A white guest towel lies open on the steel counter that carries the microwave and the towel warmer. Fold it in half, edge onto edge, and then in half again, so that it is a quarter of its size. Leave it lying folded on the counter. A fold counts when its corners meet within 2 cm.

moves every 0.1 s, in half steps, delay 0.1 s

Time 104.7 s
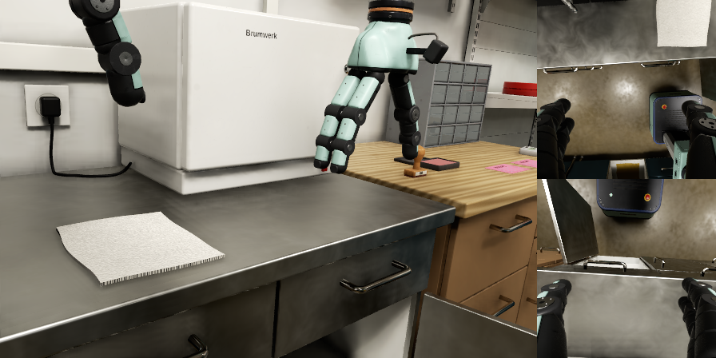C514 R542528411500600500422500437153t500408677i515590678m485590678e626444384 L457504323500600500577500563153t500592677i515409678m485409678e532438275

hold
L501500509500504500500t500496500i500504500m500504500
L501500521500512500500t500493500i500508500m500508500
L502502538500520500500t500490500i500510500m500510500
L502504550500528500500t500490500i500510500m500510500
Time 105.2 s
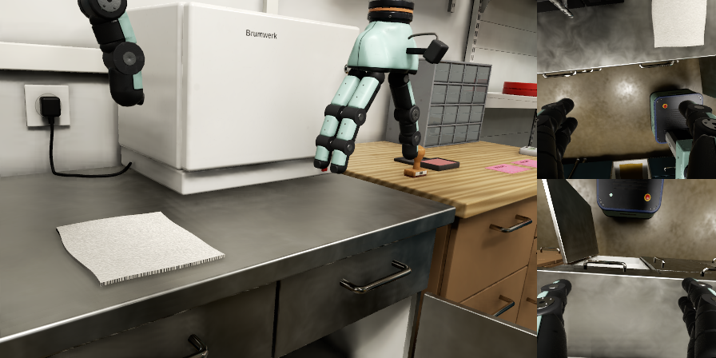C514 R542528411500600500422500437153t500408677i515590678m485590678e626444384 L457504326500600500581500559148t500586677i515416678m485416678e531439276

L504508563500536500500t500491500i500510500m500510500
L504514575500542500500t500493500i500510500m500510500
L505520586500548500500t500494500i500511500m500511500
L506526587500550500500t500494500i500511500m500511500
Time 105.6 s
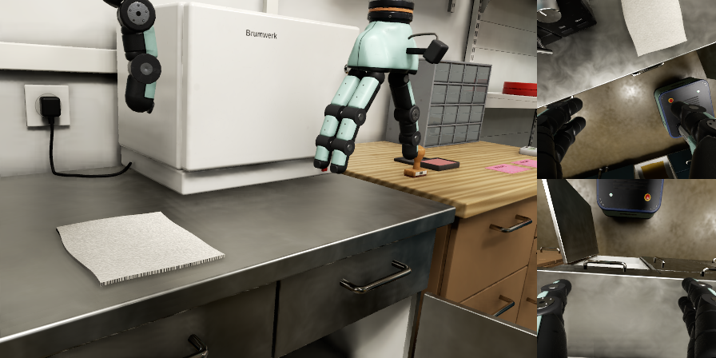C514 R542528411500600500422500437153t500408677i515590678m485590678e626444384 L458506340500600500594500534124t500575677i515428678m485429678e528442283

L505530586501550502500t500493500i500511500m500511500
L503534585501550502500t500493500i500511500m500511500
L504540584500552500500t500492500i500511500m500511500
L505548581500552500500t500492500i500511500m500511500
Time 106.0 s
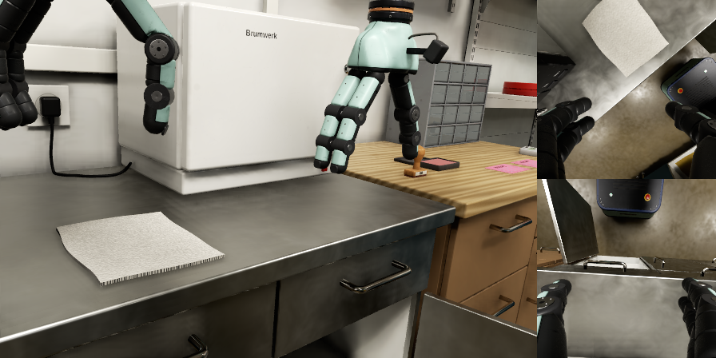C514 R542528411500600500422500437153t500408677i515590678m485590678e626444384 L459513358500600499600500498103t500567677i515442678m485442678e523447294

L505552577503552501500t500491500i500512500m500511500
L504554575503550501500t500491500i500505500m500505500
L505560570503550501500t500491500i500505500m500505500
L503566566501552502500t500491500i500504500m500504500
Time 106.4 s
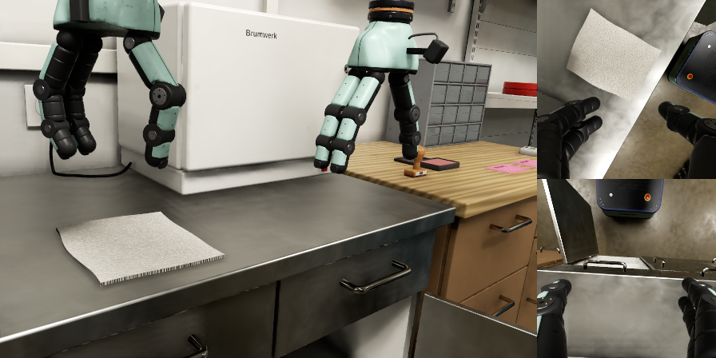C514 R542528411500600500422500437153t500408677i515590678m485590678e626444384 L460524374500600500592500461082t500556677i515453678m485452678e518455306

L503568555500548500500t500491500
L502566546500544500500t500498499
L500558535503538501500t500492499i500508499m500508499
L502550527503532501500t500498500i500500499m500501500
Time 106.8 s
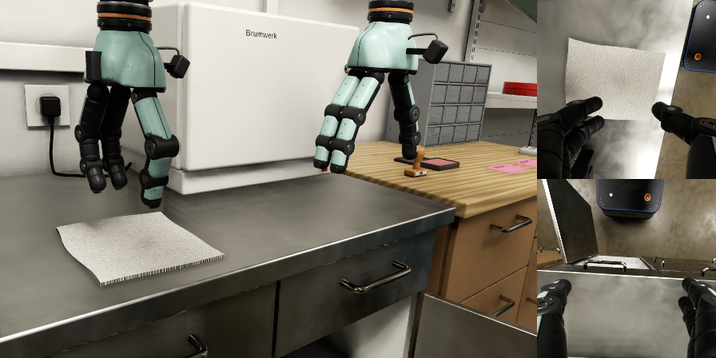C514 R542528411500600500422500437153t500408677i515590678m485590678e626444384 L461539386500600499573499432070t500548677i515457678m485456678e514463315

L503540520501526502500t500496500i500502500m500502500
L501532513500520500500t500500501i500496500m500497500
L500520507500512500500t500500499
Lt500501500i500498500
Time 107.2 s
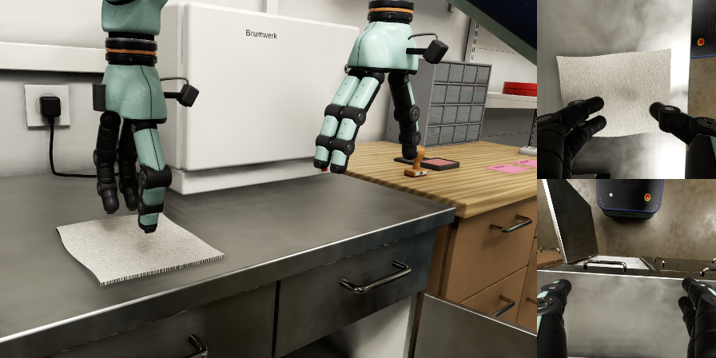C514 R542528411500600500422500437153t500408677i515590678m485590678e626444384 L461547389500600499560499420064t500545677i515458678m485458678e512467318

hold
L502500499
hold
hold
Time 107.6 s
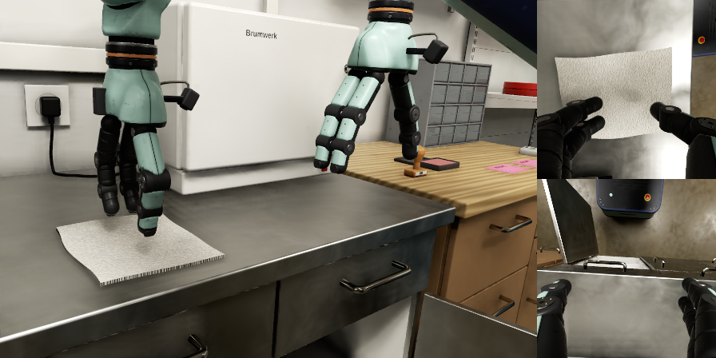C514 R542528411500600500422500437153t500408677i515590678m485590678e626444384 L461547390500600500559500419067t500546677i515457678m485457678e512468318

L500502500t500499500
L500514500
L498526501
L498530501502498499500
L501522502
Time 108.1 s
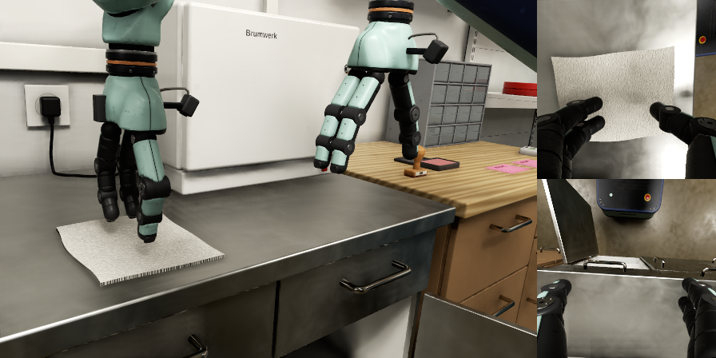C514 R542528411500600500422500437153t500408677i515590678m485590678e626444384 L461550390500600500559500419066t500545677i515457678m485457678e512468318

L501514502
L501510502
L500508500
L502506496
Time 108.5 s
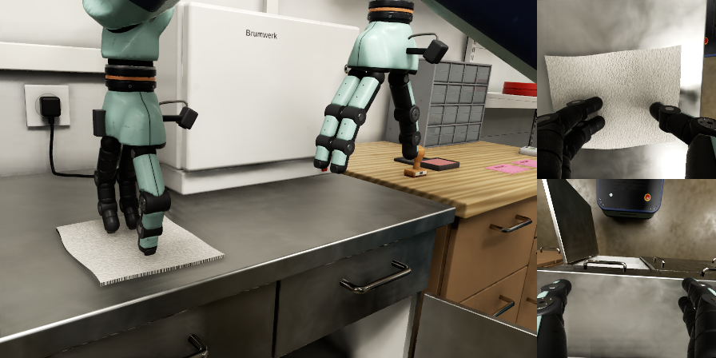C514 R542528411500600500422500437153t500408677i515590678m485590678e626444384 L461554390501600500560500420066t500545677i515457678m485457678e511470318

L510504489
L518502480500498500500
L525502468
L530504461500496500500
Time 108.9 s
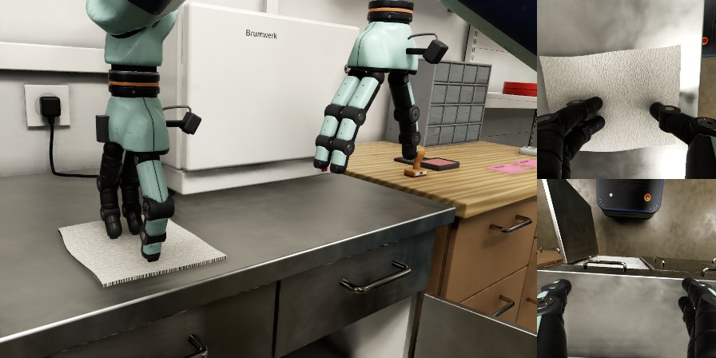C514 R542528411500600500422500437153t500408677i515590678m485590678e626444384 L463555388500600500560500420066t500545677i515457678m485457678e511467315

L532504460
L533506461500496500500
L528504469t500501500
L519504477499498498500
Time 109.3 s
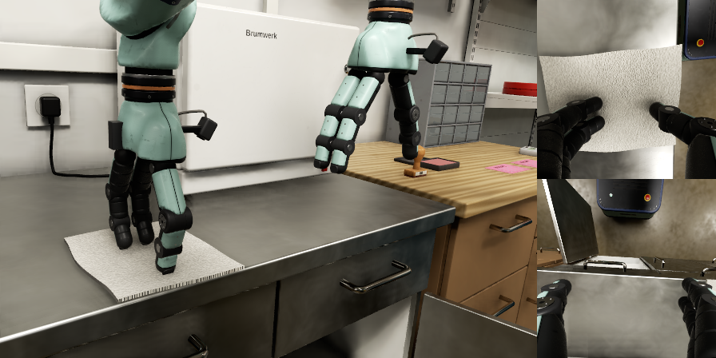C514 R542528411500600500422500437153t500408677i515590678m485590678e626444384 L469555380499600501562501422066t500544677i515456678m485456678e514459307

L509504488
hold
hold
L500504500
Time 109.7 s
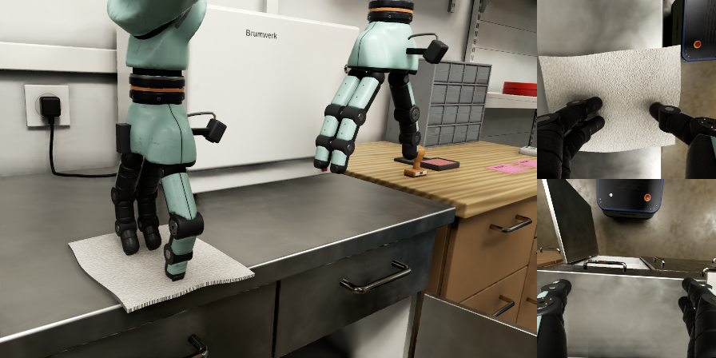C514 R542528411500600500422500437153t500408677i515590678m485590678e626444384 L472555377500600501563501422066t500544676i515456678m485456678e515457304

hold
L502494496506500506500i500500501
L506480494516500514500
L515472482524498520500
L527474467528500523500t500496500i500503500m500503500
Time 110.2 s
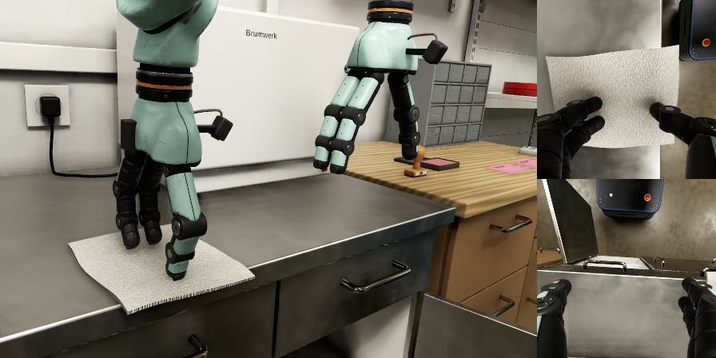C514 R542528411500600500422500437153t500408677i515590678m485590678e626444384 L472553376493599508563510423067t500545677i515456679m485456678e517453300

L537484457527500521500t500497500i500504499
L542494453527500521500t500495500i500505499m500505500
L538506455524500520500t500495500i500505500m500505500
L532516464522500517500t500495500i500505500m500505500
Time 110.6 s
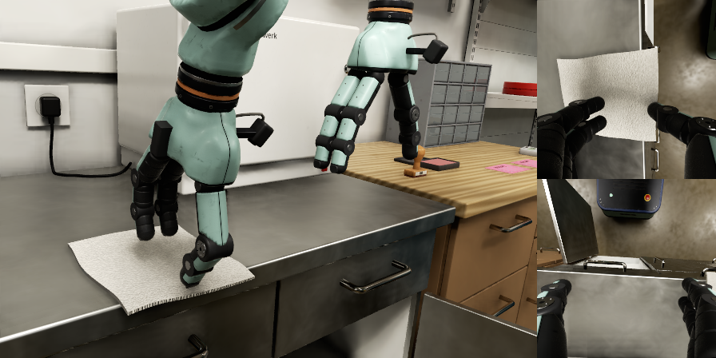C514 R542528411500600500422500437153t500408677i515590678m485590678e626444384 L479550367477594527559535428059t500541677i515460678m485460678e528441282

L523522472519500516500t500498500i500501500m500501500
L519518481514500512500t500495499i500504499m500504499
L514508492508500505500t500499500i500501500m500501500e518490498
Lt500497500i500503500m500502500e512494509
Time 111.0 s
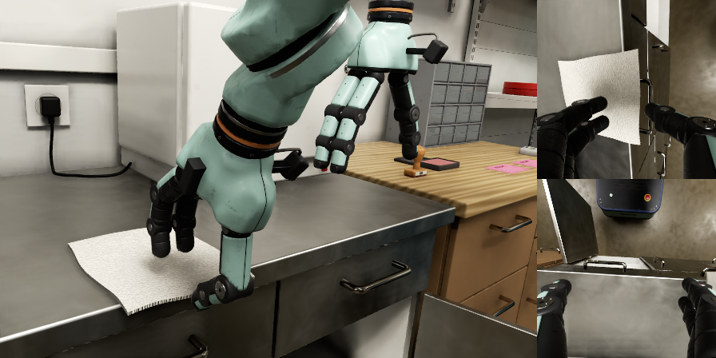C514 R542528411500600500422500437153t500408677i515590678m485590678e626444384 L484554362468587538555550433050t500536676i515464678m485464678e536436275

Lt500501500i500500501
Lt500501500e508496509
hold
Le512496512
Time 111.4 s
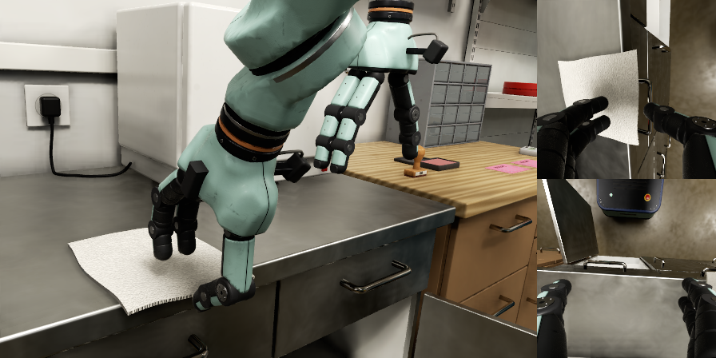C514 R542528411500600500422500437153t500408677i515590678m485590678e626444384 L484554362468587539555550433049t500536676i515465678m485465678e538435277

hold
Le509496511
Le509494511
Le510496513
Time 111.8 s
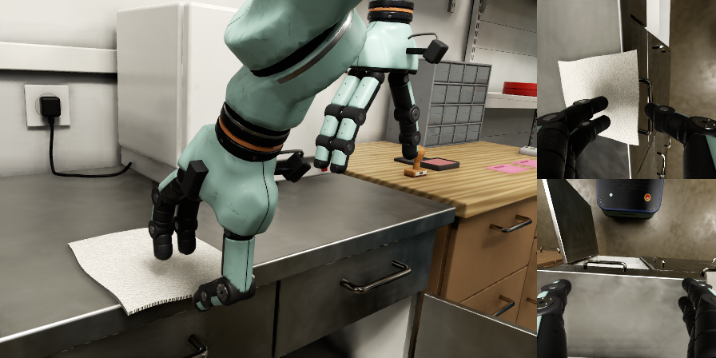C514 R542528411500600500422500437153t500408677i515590678m485590678e626444384 L484554362468587538555550433050t500537676i515464679m485465678e540435278

Le511496510
hold
Le508496509
Le512496512
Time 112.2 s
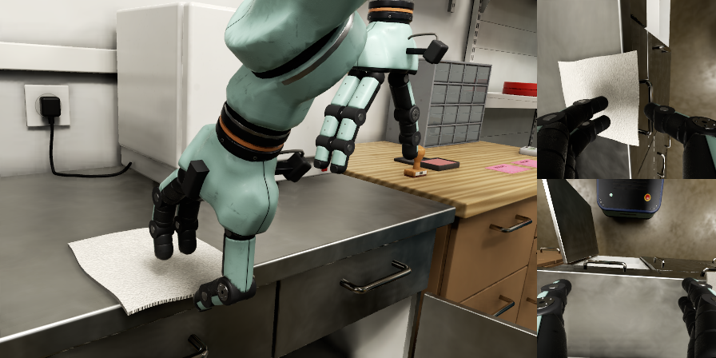C514 R542528411500600500422500437153t500408677i515590678m485590678e626444384 L484554362468587538555550433050t500537676i515464679m485465678e542434280

hold
Le508498509
Le509496511
Le509496511
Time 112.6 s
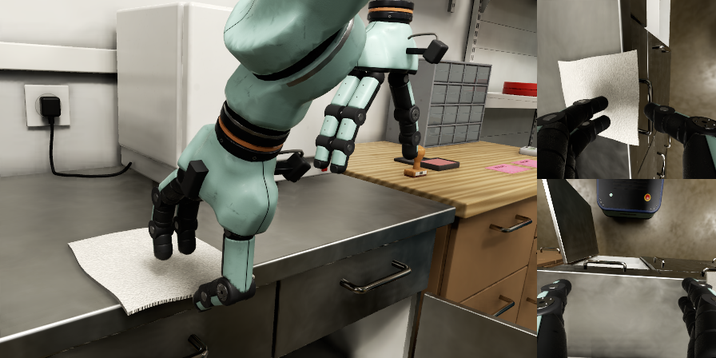C514 R542528411500600500422500437153t500408677i515590678m485590678e626444384 L484554362468587538555550433050t500537676i515464679m485465678e543433282

Le509498511
Lt500499500i500502499e509498511
L501510495506500506500
L506522491514500512500t500496499i500504499m500503500
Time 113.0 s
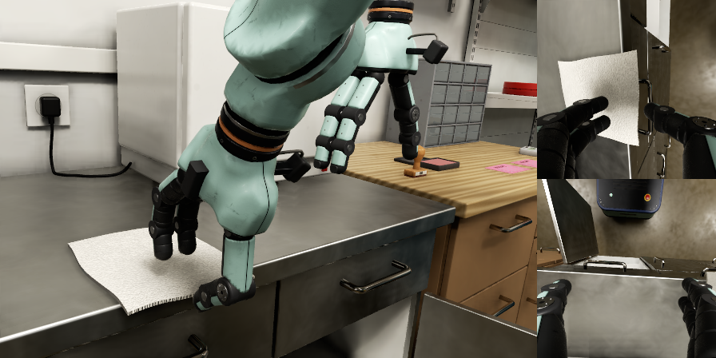C514 R542528411500600500422500437153t500408677i515590678m485590678e626444384 L484554362468586539555551433049t500536676i515465678m485465678e545432285

L509526492521500515500t500498500i500502500m500502500e528496542
L505522497522500517500t500499500i500500501m500501500e519502547
L497518502523500519500t500497500i500502500m500502500e506508548
L489512509516500514500t500499500i500501500e494510541
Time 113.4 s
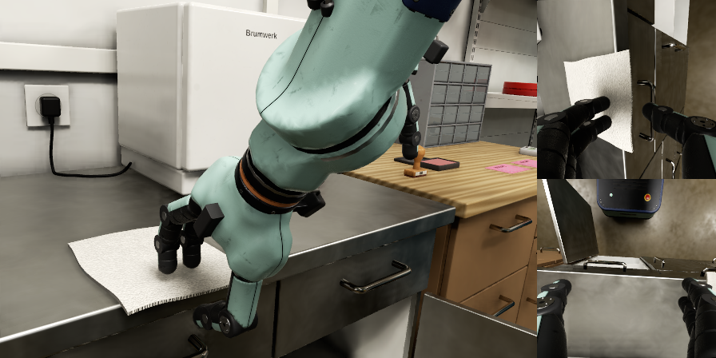C514 R542528411500600500422500437153t500408677i515590678m485590678e626444384 L485559362459576551548565441045t500534676i515467678m485467678e550432292

L484506517507500507500t500498500i500503500e490510530
L483502522t500501500i500501500m500500501
L485498521t500497500i500503500m500503500
L491494512t500496500i500504500m500505500
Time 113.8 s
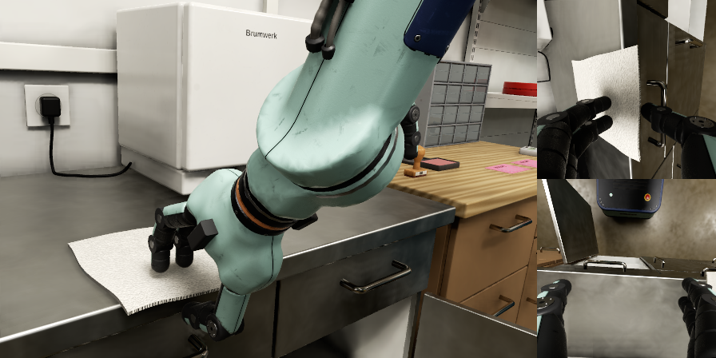C514 R542528411500600500422500437153t500408677i515590678m485590678e626444384 L481560366455571554545570445041t500532676i515469678m485469678e548434299

L496490505i500505500m500505500
L500488500t500496500i500505500m500505500
L500486500t500496500i500505500m500505500
L500486500i500505500m500505500
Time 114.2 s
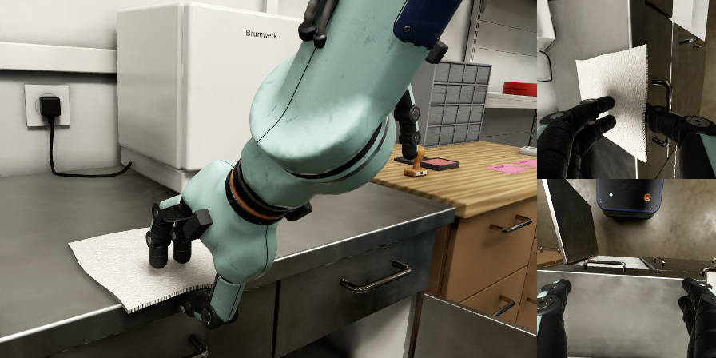C514 R542528411500600500422500437153t500408677i515590678m485590678e626444384 L481558366455571554545570445031t500528676i515475678m485474678e548434298

L498488501t500499500i500501500m500501500
L499488503t500496499i500503499m500503499
L499486503t500495499i500503499m500503499
L499488503
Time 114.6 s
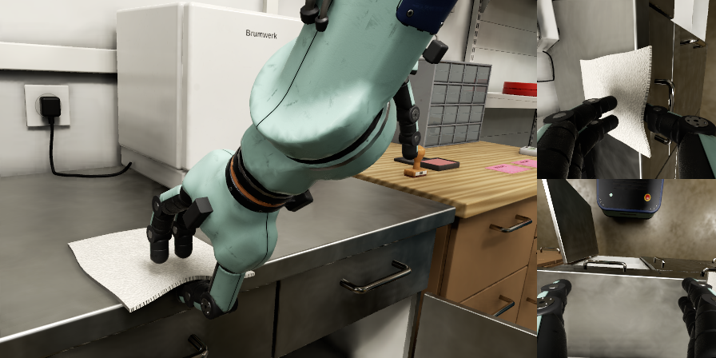C514 R542528411500600500422500437153t500408677i515590678m485590678e626444384 L481555366455571554545570445026t500527676i515478678m485478678e549433295

L498490501
Lt500496499i500502500m500502500
hold
hold
Li500501500m500501500
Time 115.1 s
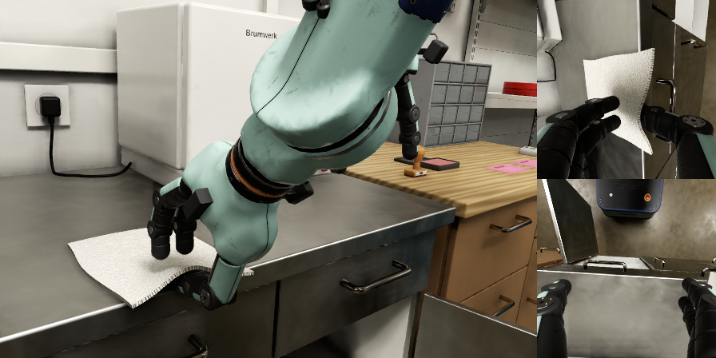C514 R542528411500600500422500437153t500408677i515590678m485590678e626444384 L481554366455571554545570445019t500523676i515482677m485481677e550432293

Li500501500m500501500
Lm500501500
hold
Lt500496500m500501500
hold
Lt500496499i500501500
Lt500496499i500502500m500501500
hold
Lt500496499m500501500
Lt500495499m500501500
Lm500501500
L498498504i500501500m500501500
Lm500501500
Lm500501500
Li500501500
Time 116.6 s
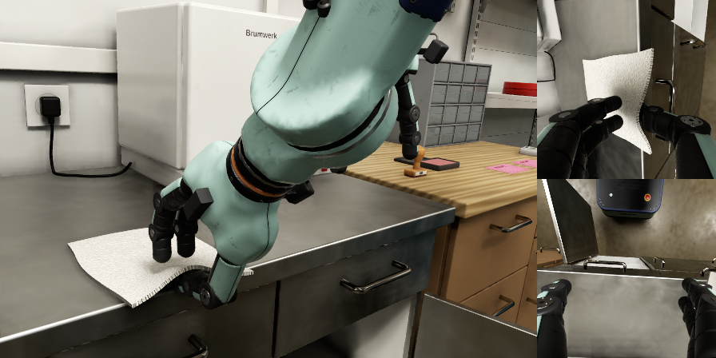C514 R542528411500600500422500437153t500408677i515590678m485590678e626444384 L481554366456572554545570445014t500522677i515485677m485485677e550432293

Lt500494499m500501500
Lt500494498
hold
Lt500494498i500501500m500501500
hold
hold
hold
hold
hold
hold
hold
hold
hold
hold
hold
hold
hold
hold
hold
hold
hold
hold
hold
hold
hold
hold
hold
hold
hold
hold
hold
hold
hold
hold
hold
hold
hold
hold
hold
hold
hold
hold
hold
hold
hold
hold
hold
hold
hold
hold
hold
hold
hold
hold
hold
hold
hold
hold
hold
hold
hold
hold
hold
hold
hold
hold
hold
hold
hold
hold
hold
hold
hold
hold
hold
hold
hold
hold
hold
hold
hold
hold
hold
hold
hold
hold
hold
hold
hold
hold
L498498504
hold
hold
hold
L499498503
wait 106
L498496501
L500494500
hold
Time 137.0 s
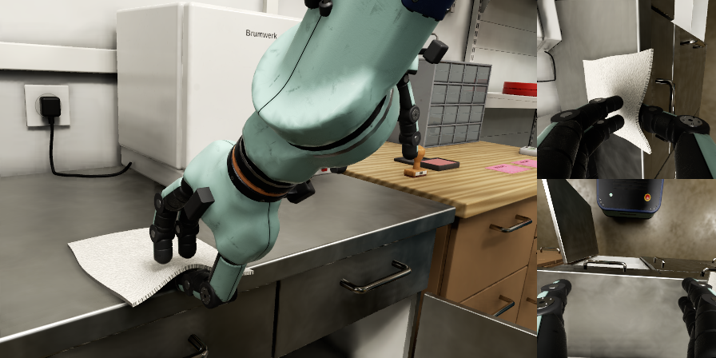C514 R542528411500600500422500437153t500408677i515590678m485590678e626444384 L481553366455571554545570445011t500519676i515486677m485486677e550432293

Lt500497500i500501500m500501500
Lt500497499i500502499m500502499
Lt500496499i500503499m500503499
Lt500496499i500504499m500504499
Lt500496499
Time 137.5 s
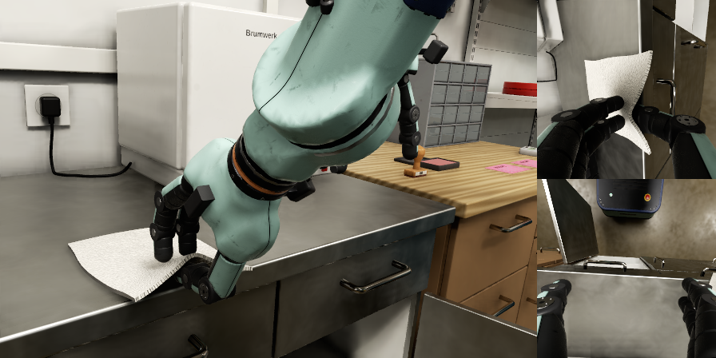C514 R542528411500600500422500437153t500408677i515590678m485590678e626444384 L481553366455571554545570445004t500514675i515488676m485487676e550432293

Lt500496498i500503499m500504499
Lt500495498i500504499m500504499
hold
hold
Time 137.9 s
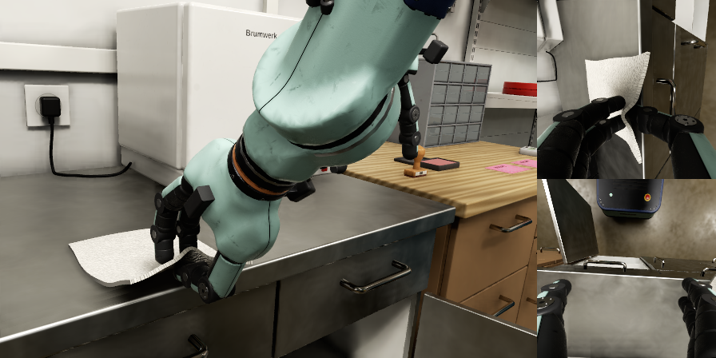C514 R542528411500600500422500437153t500408677i515590678m485590678e626444384 L481553366455571554545570445000t500512674i515489676m485490676e550432293

L500498500499500498500
L497492502493500493500i500504499
L494484506486500488500
L492474510482500485500
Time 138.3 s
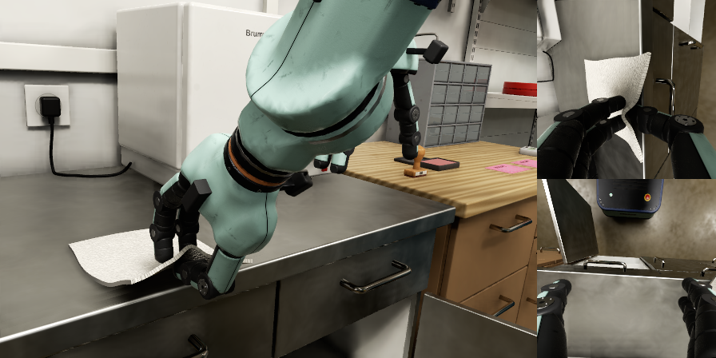C514 R542528411500600500422500437153t500408677i515590678m485590678e626444384 L481552366458574552547567443000t500512674i515490676m485490676e550432291

L487468513481500484500
L483464518481500484500m500504499
L479464522481500484500
L478466530481500484500
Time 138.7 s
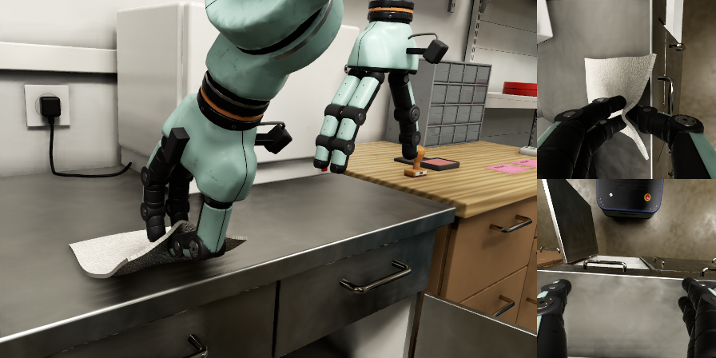C514 R542528411500600500422500437153t500408677i515590678m485590678e626444384 L478546369467585541554553434000t500512674i515490676m485491676e545433285

L476472533481500484500
L472482536481500484500t500494498i500504499
L471488537481500484500
L469496538481500484500
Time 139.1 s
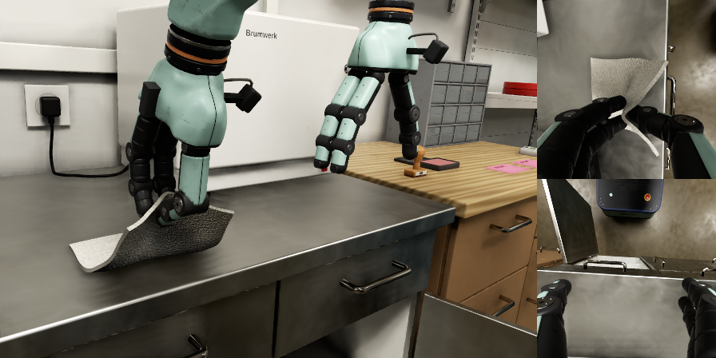C514 R542528411500600500422500437153t500408677i515590678m485590678e626444384 L473541376477593528559536428000t500512675i515491677m485491676e540436293

L467502539482498485500
L466508540482498485500m500504499
L467514539481498484500
L468520536481498484500
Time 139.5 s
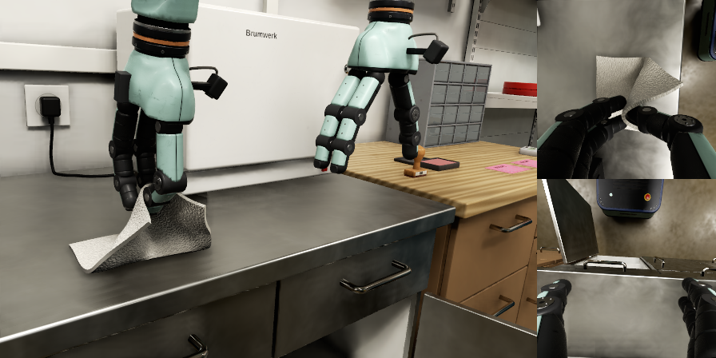C514 R542528411500600500422500437153t500408677i515590678m485590678e626444384 L466541384488598515563519425000t500512675i515491677m485491676e533445309

L470526535482498485500i500504499
L476528529482498485500
L479528522482498485500t500493498
L483524518484498486500
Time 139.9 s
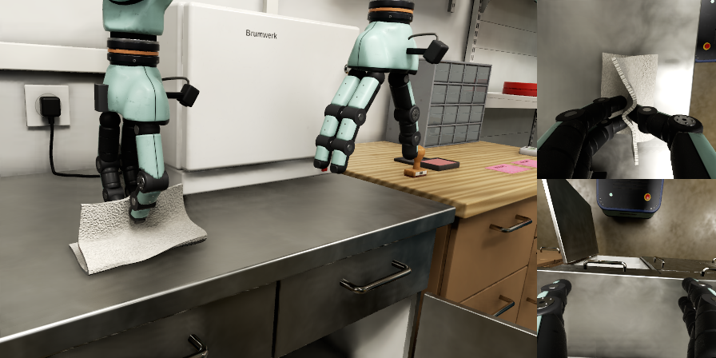C514 R542528411500600500422500437153t500408677i515590678m485590678e626444384 L461547390500600500565500424000t500512675i515491677m485492676e525461326

L487522513486498488500i500504498
L492518510489498490500t500493497i500505498m500505498
L495516508
L496512505
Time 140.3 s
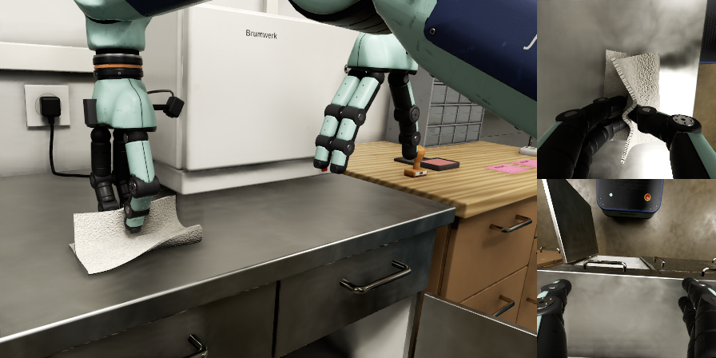C514 R542528411500600500422500437153t500408677i515590678m485590678e626444384 L458551393508599491566488425000t500512676i515491677m485491677e518480337

L498504501500500500500
hold
hold
L500500500
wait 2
L504500495500504500500
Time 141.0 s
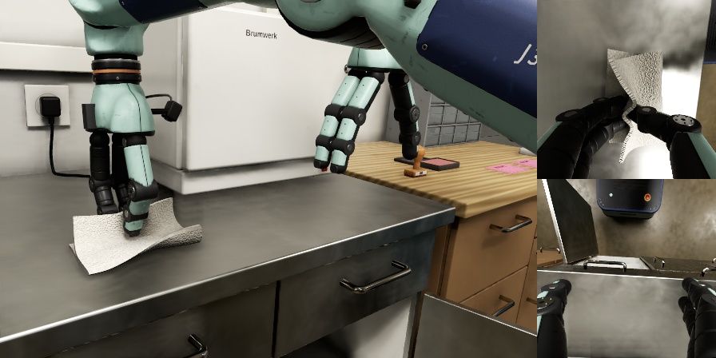C514 R542528411500600500422500437153t500408677i515590678m485590678e626444384 L458552393508599491566488425000t500512676i515491677m485491677e517483338

L509500492500508500500
L511498491500510500500
L510498494500510500500
L507500496
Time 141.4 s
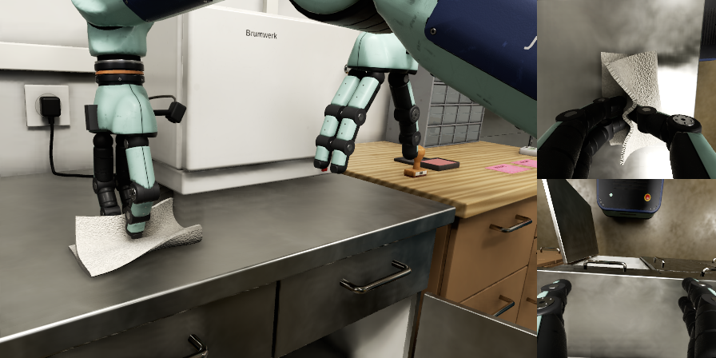C514 R542528411500600500422500437153t500408677i515590678m485590678e626444384 L460552391508599491561488422000t500512676i515491677m485491677e519478336

hold
hold
hold
hold
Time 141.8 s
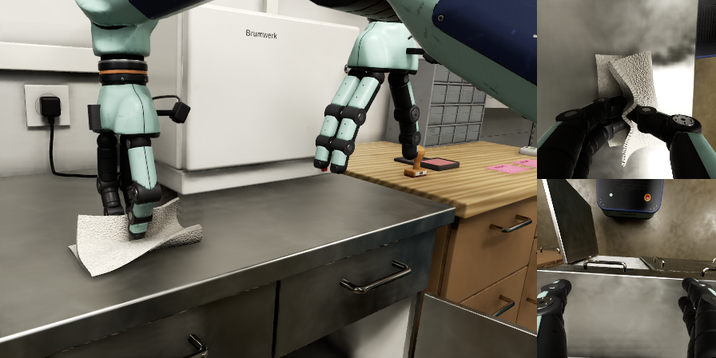C514 R542528411500600500422500437153t500408677i515590678m485590678e626444384 L460552391508599491560488421000t500512676i515491677m485491677e519477336

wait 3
L500498500501502502500
L498498501505502504500t500494498i500504499m500503499
L498496501506500506500t500500499i500498500m500497500
L499496503506500506500t500503501i500496501m500496501
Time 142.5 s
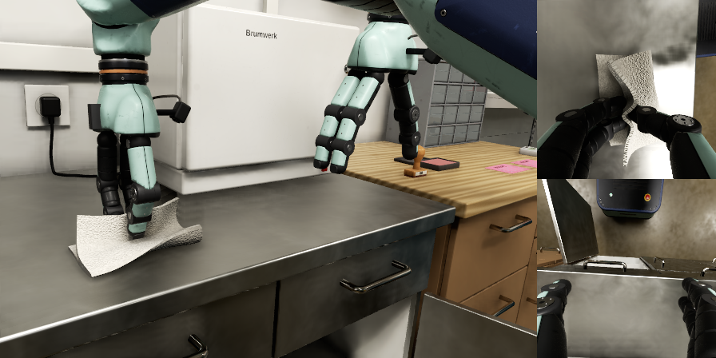C514 R542528411500600500422500437153t500408677i515590678m485590678e626444384 L460552391506599492560490420000t500512676i515491677m485491677e519476335

L499494505508500505500t500507501i500492501m500492501
L495494508508502505500t500505501i500495501m500495501
L494488509506502506500t500505501i500494501m500494501
L495482508506500506500t500501500i500498500m500498500
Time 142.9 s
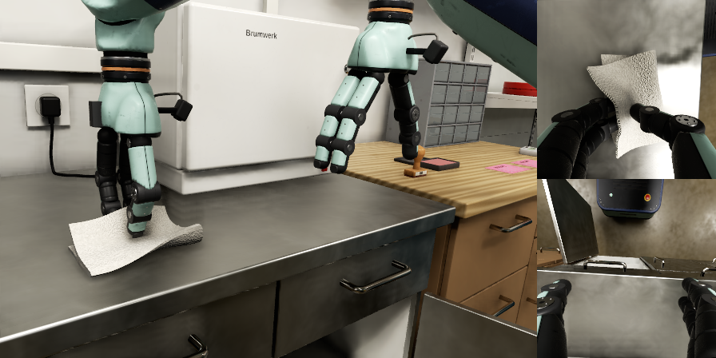C514 R542528411500600500422500437153t500408677i515590678m485590678e626444384 L459551392502600497560496420010t500517676i515485678m485485678e521471333

L498474504t500504500i500495500m500495500
L500470500503498501500t500507500i500493500m500493500
L502478496500486500500t500510500i500490500m500490500
L504486495500470500500t500511500i500489500m500489500
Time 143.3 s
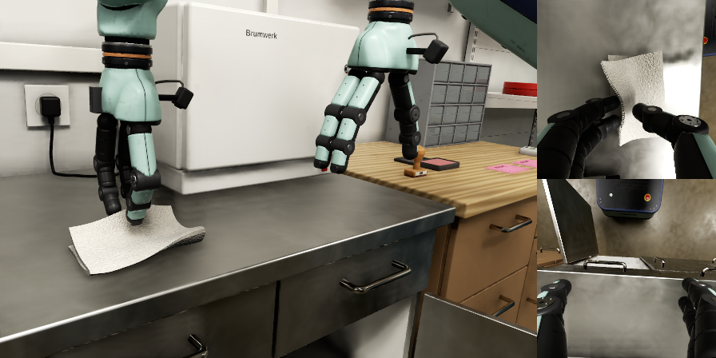C514 R542528411500600500422500437153t500408677i515590678m485590678e626444384 L458546393500600500560500420019t500521677i515480678m485480678e522469331

L504492495500454500500t500511500i500488500m500489500
L504492495500442500500t500511500i500488500m500489500
L506494494500438500500t500512500i500488500m500488500
L506496494500438500500t500510500i500490500m500490500
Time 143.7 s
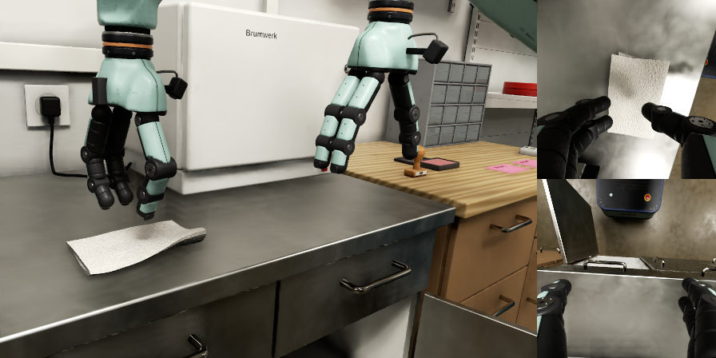C514 R542528411500600500422500437153t500408677i515590678m485590678e626444384 L459544392500600500581500442046t500535677i515466678m485467678e523467331

L506500494500438500500m500493500
L506502494500436500500
L505502492500436500500
L503502493500438500500
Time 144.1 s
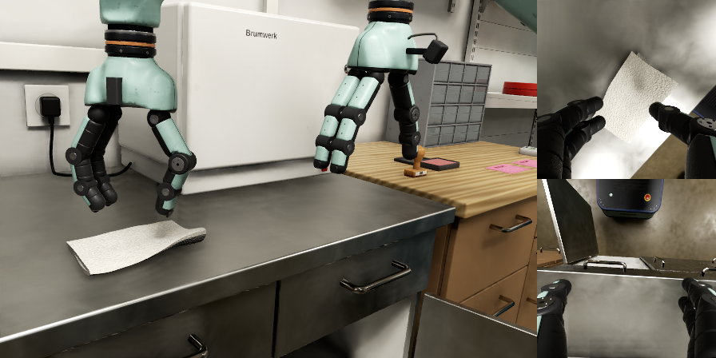C514 R542528411500600500422500437153t500408677i515590678m485590678e626444384 L460544391500600500599500485065t500544677i515457678m485457678e526465332

L504504495500438500500
L505508497500438500500
L505506497498442501500
L502504496498450501500
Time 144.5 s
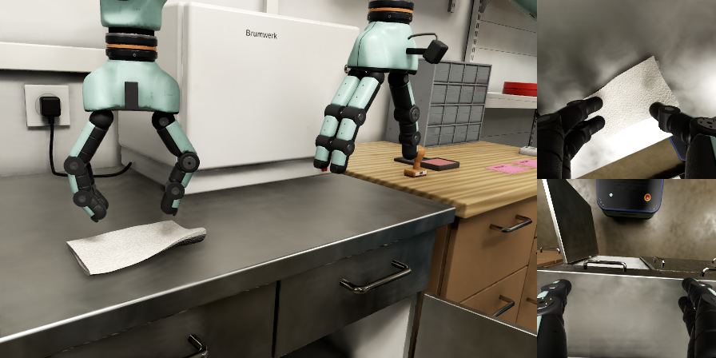C514 R542528411500600500422500437153t500408677i515590678m485590678e626444384 L461545390500600500595500530065t500544677i515457678m485457678e529464333

L501504497500460500500
L502502499500472500500
L502500499500486500500
hold
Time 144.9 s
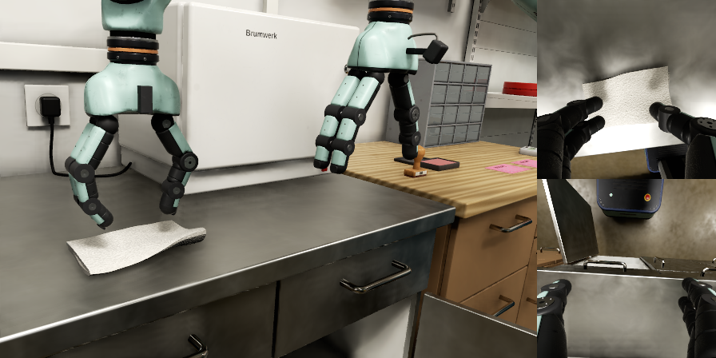C514 R542528411500600500422500437153t500408677i515590678m485590678e626444384 L462546389500600499582500558065t500545677i515457678m485457678e530464335

hold
L513498494495500508500
L528498492491500515500
L540500489488500519500
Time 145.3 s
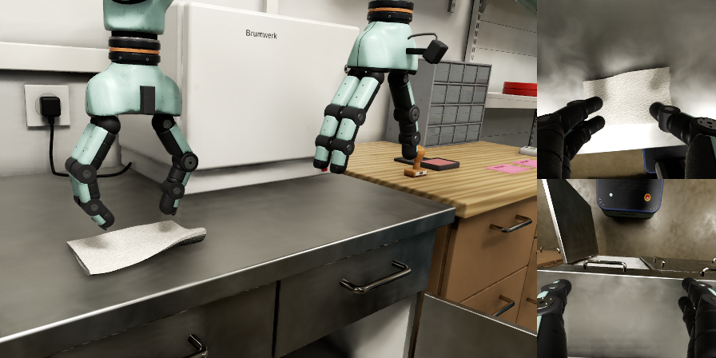C514 R542528411500600500422500437153t500408677i515590678m485590678e626444384 L462546389498600498580502559066t500545677i515457678m485457678e532463335

L541508487489500516500
L529514487492500510500
L518518491
L509518495
